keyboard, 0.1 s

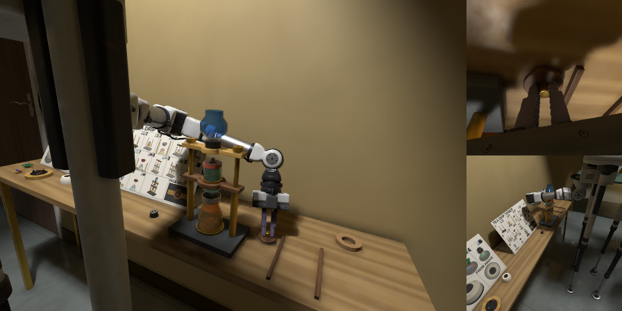R 133 404 582, -2 94 -34, 100 0 -6, 14. Base. Camera 432, 2 28 96, 100 -6 0

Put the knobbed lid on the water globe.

> r7 x14
